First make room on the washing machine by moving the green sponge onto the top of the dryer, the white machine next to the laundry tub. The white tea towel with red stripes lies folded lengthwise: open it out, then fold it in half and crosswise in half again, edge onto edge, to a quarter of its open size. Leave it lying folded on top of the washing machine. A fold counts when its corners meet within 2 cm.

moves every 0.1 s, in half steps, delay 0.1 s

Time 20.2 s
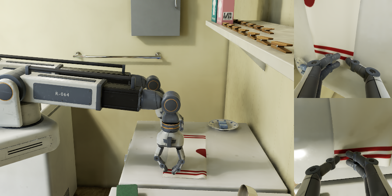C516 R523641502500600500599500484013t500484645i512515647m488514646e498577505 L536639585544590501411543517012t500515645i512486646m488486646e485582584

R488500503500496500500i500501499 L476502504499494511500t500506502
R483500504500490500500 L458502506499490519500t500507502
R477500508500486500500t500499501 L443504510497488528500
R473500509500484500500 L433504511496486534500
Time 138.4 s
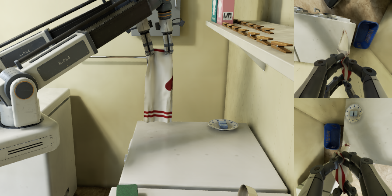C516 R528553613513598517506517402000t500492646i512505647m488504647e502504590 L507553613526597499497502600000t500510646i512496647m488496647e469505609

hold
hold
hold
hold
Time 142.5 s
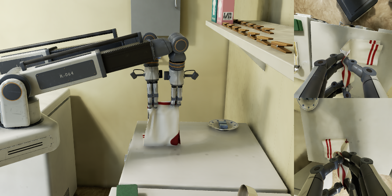C516 R531600552499598518504518402000t500492646i512505647m488504647e507546537 L509600551503598482496518598000t500510646i512496647m488496647e483546566

R494572551498500500500 L494572551
R495566555498500500500 L495566555502500500500
R495560555498500500500 L493560555
R496554550498500500500 L495554553504500499500
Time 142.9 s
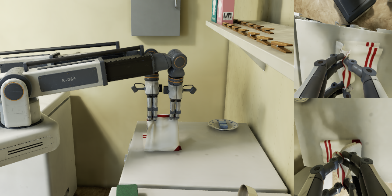C516 R531614561498598517504517402000t500492646i512505647m488504647e507556544 L509614560501598482496518598000t500510646i512496647m488496647e483556572

R496542540 L496542540
R496526526 L496526526
R497510513 L497512511
R497500505500500500500
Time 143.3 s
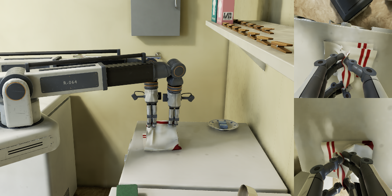C516 R530624569498599516504516401000t500492646i512505647m488504647e507564552 L508624569501599484496516599000t500510646i512496647m488496647e482565579

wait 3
L498496500
hold
L499496502
hold
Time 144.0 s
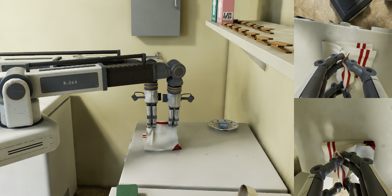C516 R530624570498599516504516401000t500492646i512505647m488504647e508564552 L508624569501599484496516599000t500510646i512496647m488496647e482565579

hold
hold
R498506499504500499500 L498506499504500499500
R497516497506500500500 L497516497506500500500
R497528495511500501500 L497530495511500501500
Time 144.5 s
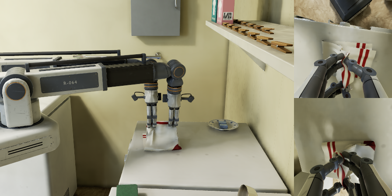C516 R530625570498598517504517402000t500492646i512505647m488504647e507565552 L508625569502599485496515599000t500510646i512496647m488496647e482565579

R498534492515500502500 L496538493513500501500
R498540492517500502500 L496544493515500500500
R498538492515500500500 L498542492515500502500
R497532495513500501500 L499534494513500501500
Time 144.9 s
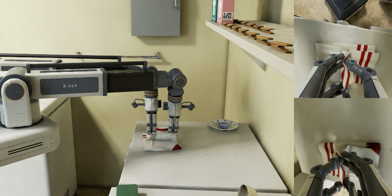C516 R530632569496596527504527404000t500492646i512505646m488504647e508572546 L508633568501600493496507600000t500510646i512496647m488496647e482571574

R497522497510500499500 L497524497509500502500
R497510497 L496510499504500501500
L498502499502500500500
hold
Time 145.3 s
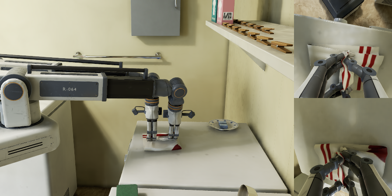C516 R530638568496594533504533406000t500492646i512505646m488504647e508578542 L508638568499600500496500600000t500510646i512496647m488496647e483576570

hold
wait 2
R499496502 L496500501
hold
hold
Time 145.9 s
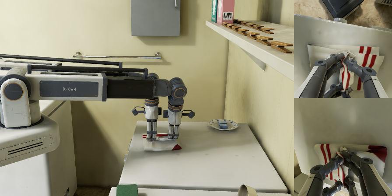C516 R530638568496594533504533406000t500492646i512505646m488504647e508578542 L508639567499600500496500600000t500510646i512496647m488496647e483576569

hold
Lt500491496i500507497m500506497
Lt500497497i500501498m500500498
Lt500504499i500492499m500492499
Lt500507500i500489500m500489500
Lt500508501i500488500m500488501
Li500493500m500493500
